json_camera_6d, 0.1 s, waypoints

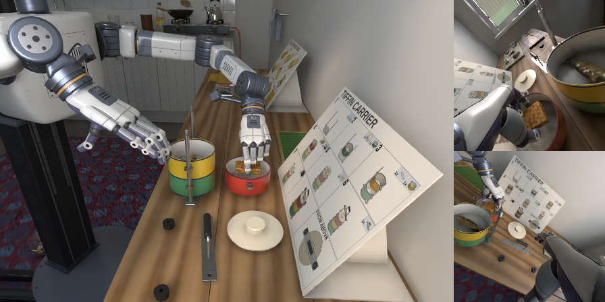R -190 10 553, -1 88 47, 99 7 -10, 96, tips 15 -35 108, 21 127 109, 4 129 110, -13 129 106, -31 124 85. L 55 40 803, -1 91 42, -1 -42 91, 29, tips 15 -14 124, 15 -73 125, 6 -44 67, -10 -41 60, -21 -40 55. Base. Camera 473, 1 -88 -47
{"right": {"position": [-0.190, 0.010, 0.553], "rotation": [0.120, -0.464, 0.878, 0.993, 0.068, -0.099], "gripper": 0.096, "thumb": [0.015, -0.035, 0.108], "index": [0.021, 0.127, 0.109], "middle": [0.004, 0.129, 0.110], "ring": [-0.013, 0.129, 0.106], "little": [-0.031, 0.124, 0.085]}, "left": {"position": [0.055, 0.040, 0.803], "rotation": [-1.000, -0.005, -0.017, -0.014, -0.424, 0.906], "gripper": 0.029, "thumb": [0.015, -0.014, 0.124], "index": [0.015, -0.073, 0.125], "middle": [0.006, -0.044, 0.067], "ring": [-0.010, -0.041, 0.060], "little": [-0.021, -0.040, 0.055]}, "base": [0.000, 0.000, 0.000]}

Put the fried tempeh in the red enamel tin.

{"right": {"position": [-0.190, 0.010, 0.553], "rotation": [0.112, -0.462, 0.880, 0.994, 0.067, -0.091], "gripper": 0.096, "thumb": [0.015, -0.035, 0.108], "index": [0.021, 0.127, 0.109], "middle": [0.004, 0.129, 0.110], "ring": [-0.013, 0.129, 0.106], "little": [-0.031, 0.124, 0.085]}, "left": {"position": [0.054, 0.069, 0.819], "rotation": [-1.000, -0.002, -0.022, -0.019, -0.424, 0.906], "gripper": 0.015, "thumb": [0.015, -0.019, 0.124], "index": [0.015, -0.068, 0.125], "middle": [0.006, -0.044, 0.067], "ring": [-0.010, -0.041, 0.060], "little": [-0.021, -0.040, 0.055]}, "base": [0.000, 0.000, -0.001]}
